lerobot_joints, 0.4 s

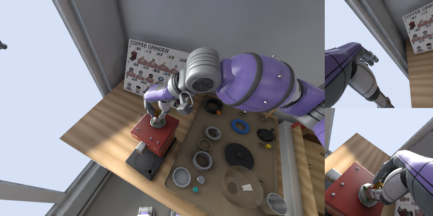R joints 73 36 -73 126 63 -69 23, 332 25 229, 0 0 -100, 44 90 0, 14, tips 18 33 123, 24 59 124, 6 65 126, -10 43 56. L joints 81 102 -51 113 92 -69 14, 356 450 415, 9 0 -100, -100 0 -9, 96, tips 15 12 123, 21 -106 124, 4 -106 125, -13 -107 122. Torso joints 542. Base. Head 1 51. Camera 75 3 580, 63 1 -78, 2 -100 0
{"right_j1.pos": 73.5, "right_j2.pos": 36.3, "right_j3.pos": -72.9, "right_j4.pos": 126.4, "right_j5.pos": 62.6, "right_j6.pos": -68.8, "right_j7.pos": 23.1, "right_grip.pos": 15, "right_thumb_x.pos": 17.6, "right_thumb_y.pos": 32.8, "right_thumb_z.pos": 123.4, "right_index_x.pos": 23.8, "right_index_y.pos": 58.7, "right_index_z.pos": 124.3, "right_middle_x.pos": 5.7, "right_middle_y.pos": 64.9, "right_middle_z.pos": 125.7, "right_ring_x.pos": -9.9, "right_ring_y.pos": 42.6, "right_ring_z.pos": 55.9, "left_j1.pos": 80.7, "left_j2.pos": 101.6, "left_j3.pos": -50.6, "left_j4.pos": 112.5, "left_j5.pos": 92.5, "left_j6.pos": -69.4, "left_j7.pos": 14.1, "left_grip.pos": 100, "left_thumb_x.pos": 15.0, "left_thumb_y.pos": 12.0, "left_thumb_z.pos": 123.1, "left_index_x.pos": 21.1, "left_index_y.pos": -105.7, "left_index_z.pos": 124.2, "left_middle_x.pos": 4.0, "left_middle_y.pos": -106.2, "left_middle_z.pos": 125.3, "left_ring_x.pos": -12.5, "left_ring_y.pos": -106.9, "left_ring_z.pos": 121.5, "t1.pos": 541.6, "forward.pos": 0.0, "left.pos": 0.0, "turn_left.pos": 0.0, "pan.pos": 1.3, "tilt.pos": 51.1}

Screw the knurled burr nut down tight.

{"right_j1.pos": 73.6, "right_j2.pos": 36.9, "right_j3.pos": -72.8, "right_j4.pos": 125.9, "right_j5.pos": 64.6, "right_j6.pos": -67.8, "right_j7.pos": 20.0, "right_grip.pos": 1, "right_thumb_x.pos": 19.2, "right_thumb_y.pos": 58.1, "right_thumb_z.pos": 114.0, "right_index_x.pos": 21.3, "right_index_y.pos": 45.9, "right_index_z.pos": 120.0, "right_middle_x.pos": 5.4, "right_middle_y.pos": 46.6, "right_middle_z.pos": 118.3, "right_ring_x.pos": -9.8, "right_ring_y.pos": 42.3, "right_ring_z.pos": 56.3, "left_j1.pos": 80.7, "left_j2.pos": 101.4, "left_j3.pos": -50.5, "left_j4.pos": 112.8, "left_j5.pos": 92.2, "left_j6.pos": -69.6, "left_j7.pos": 14.6, "left_grip.pos": 100, "left_thumb_x.pos": 15.0, "left_thumb_y.pos": 12.0, "left_thumb_z.pos": 123.1, "left_index_x.pos": 21.1, "left_index_y.pos": -105.7, "left_index_z.pos": 124.2, "left_middle_x.pos": 4.0, "left_middle_y.pos": -106.2, "left_middle_z.pos": 125.3, "left_ring_x.pos": -12.5, "left_ring_y.pos": -106.9, "left_ring_z.pos": 121.5, "t1.pos": 541.6, "forward.pos": 0.0, "left.pos": -0.1, "turn_left.pos": 0.0, "pan.pos": 1.3, "tilt.pos": 51.1}
